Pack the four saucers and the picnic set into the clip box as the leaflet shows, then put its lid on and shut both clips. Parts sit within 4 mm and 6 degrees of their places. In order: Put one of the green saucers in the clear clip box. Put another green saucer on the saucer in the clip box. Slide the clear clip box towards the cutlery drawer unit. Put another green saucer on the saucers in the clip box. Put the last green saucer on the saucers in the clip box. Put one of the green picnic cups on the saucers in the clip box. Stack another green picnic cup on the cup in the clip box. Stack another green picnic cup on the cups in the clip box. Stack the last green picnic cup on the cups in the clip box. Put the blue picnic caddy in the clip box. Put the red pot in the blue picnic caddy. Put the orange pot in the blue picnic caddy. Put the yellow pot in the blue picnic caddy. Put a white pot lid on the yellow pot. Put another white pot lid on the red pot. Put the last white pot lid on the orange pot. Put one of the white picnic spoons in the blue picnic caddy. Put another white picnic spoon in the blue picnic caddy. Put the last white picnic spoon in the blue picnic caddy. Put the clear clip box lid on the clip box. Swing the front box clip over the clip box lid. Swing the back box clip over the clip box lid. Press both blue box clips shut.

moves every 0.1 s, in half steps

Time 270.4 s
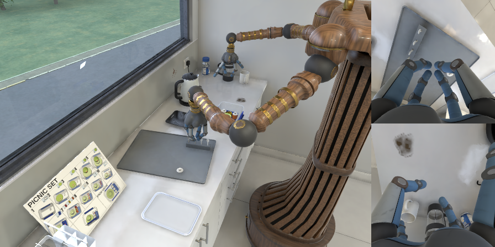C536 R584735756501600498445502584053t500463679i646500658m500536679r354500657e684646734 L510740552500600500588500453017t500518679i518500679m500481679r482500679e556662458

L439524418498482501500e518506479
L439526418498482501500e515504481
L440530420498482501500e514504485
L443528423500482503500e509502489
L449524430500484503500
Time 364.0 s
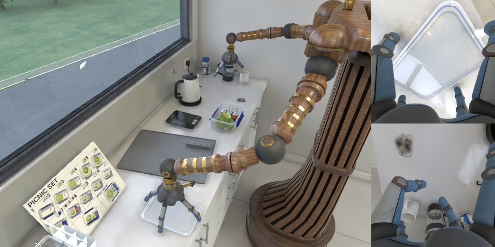C536 R584735756501600498445502584053t500463679i646500658m500536679r354500657e684645734 L480773454499600500591501459195t500639660i613500678m500361661r387500677e577663436

hold
hold
Li496500501r506500502
Li487500504r515500505
hold
Li489500503r512500503
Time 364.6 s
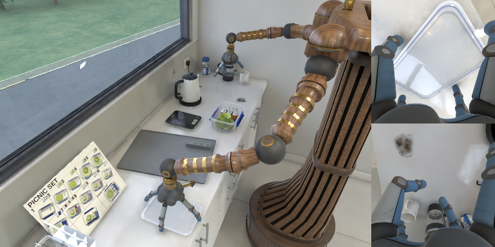C536 R584735756501600498445502584053t500463679i646500658m500536679r354500657e684645734 L480773454499600500591501459195t500639660i603500681m500361661r398500681e577663436

Li492500502r508500501
Li492500501r508500501
Li492500501r509501501
Li491500502r511501502
Li488499502r512501502
Li487499502
Lr511500502
hold
L502496499
L502480499
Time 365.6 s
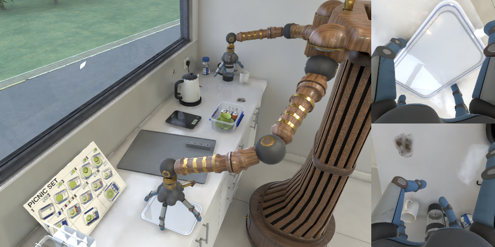C536 R584735756501600498445502584053t500463679i646500658m500536679r354500657e684646734 L480772454499600500591501459195t500639661i597499682m500361661r404500682e577663436

L501458502
L508432515500504500500
L515414529500508500500e503456476
L521404542500510500500e504450475
L525404550502512499500e503452479
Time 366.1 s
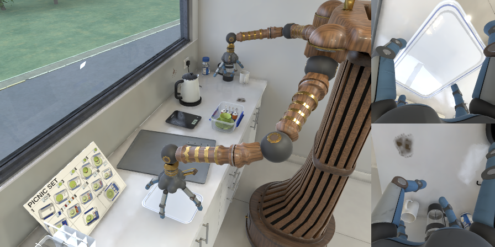C536 R584734756501600498445502584053t500463679i646500658m500536679r354500657e684645734 L483754459499600500589501455195t500639661i597499682m500361661r404500682e580654429

L530416561502516499500e502460485
L537430572500518497500e498468491
L541450583500520497500e492478499
L545468591502522499500e488490505
L548482597502524499500e487498509
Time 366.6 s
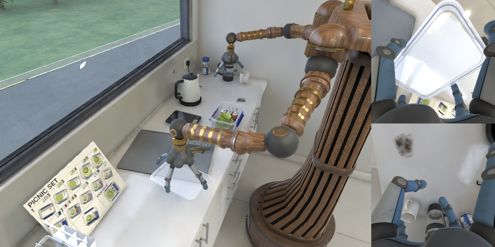C536 R584735756501600498445502584053t500463679i646500658m500536679r354500657e684645734 L492738479499600500580501440195t500639661i597499682m500361661r404500682e581646426

L549490598502524499500e481502514
L549494598502524499500e475504520
L548498597502524499500e470504524
L548500597502524499500e466504528
L548500597502524499500
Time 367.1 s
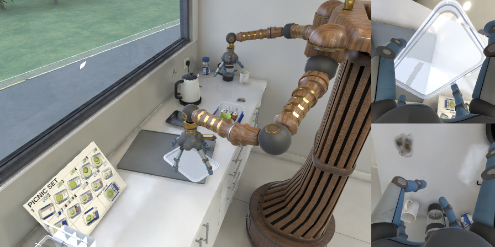C536 R584735756501600498445502584053t500463679i646500658m500536679r354500657e684645734 L505737506499600500565501424195t500639661i597499682m500361661r404500682e575646430

L549498595502524499500
L549496595502522499500
L548496597502522499500e453506547
L548496597502524499500e450502552
L548496597500524500500
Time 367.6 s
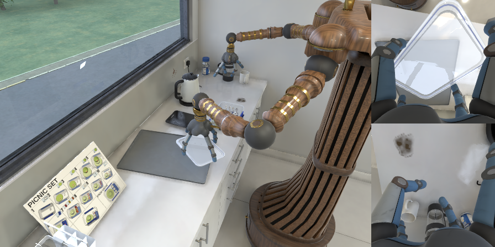C536 R584735756501600498445502584053t500463679i646500658m500536679r354500657e684645734 L518737533500600500546500411195t500639661i597499682m500361661r404500682e565648440

L549498595500524500500
L551500594502524499500
L549498595502524499500e452510569
L549496595502524499500e450506576
L546496595502524499500e452508582
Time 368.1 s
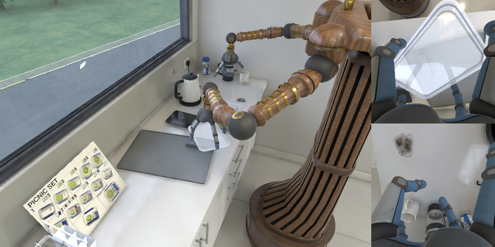C536 R584735756501600498445502584053t500463679i646500658m500536679r354500657e684645734 L531737559500600500525500403195t500639661i597499682m500361661r404500682e552651458

L546498595502522499500e456512586
L546498595503522500500e460512591
L548500594503524500500e464512593
L548500594501524502500e467510596
L548500594500524500500e471510600
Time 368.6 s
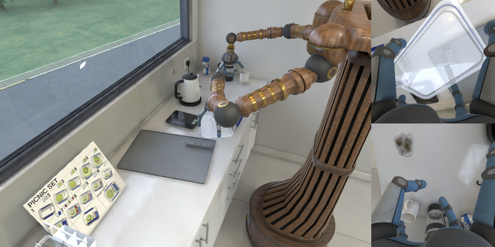C536 R584735756501600498445502584053t500463679i646500658m500536679r354500657e684645734 L543737586500600500503500400195t500639661i597499682m500361661r404500682e541653482

L549500595502524499500e476508603
L548500594503524500500
L547498592503524500500
L547500592503522500500
L548502591501522502500e496502607
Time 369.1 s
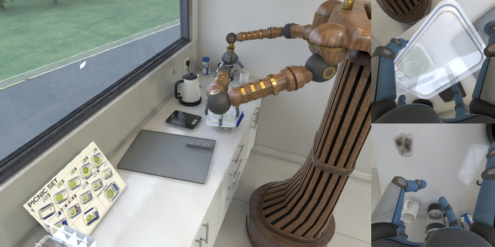C536 R584735756501600498445502584053t500463679i646500658m500536679r354500657e684645734 L556737612501600500481500402195t500639661i597499682m500361661r404500682e537656510

L548502591501524502500e500498609
L545502591503524500500e507500605
L541504583503520500500e512502596
L538506570503518500500e515502583
L527506548503512500500
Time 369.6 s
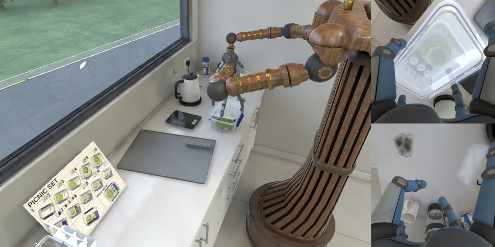C536 R584735756501600498445502584053t500463679i646500658m500536679r354500657e684645734 L567739636500600500461500408195t500639661i597499682m500361661r404500682e538655537

L515502526503506500500
L506500510503504500500
L504498502
hold
hold
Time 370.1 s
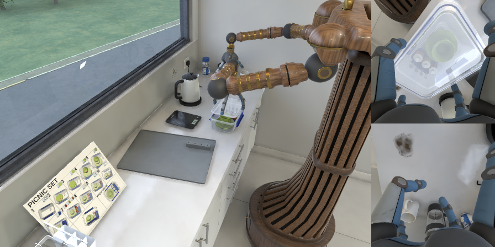C536 R584735756501600498445502584053t500463679i646500658m500536679r354500657e684645734 L569739641500600501458501409195t500639661i597499682m500361661r404500682e540655541

hold
hold
hold
L500498494
hold
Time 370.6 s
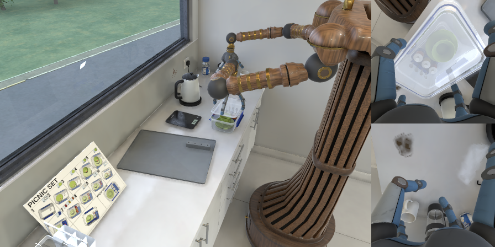C536 R584735756501600498445502584053t500463679i646500658m500536679r354500657e684645734 L569739640500600501458501409195t500639661i597499682m500361661r404500682e539655541

L500498494
hold
hold
L500514497500502500500
L497530497502502499500
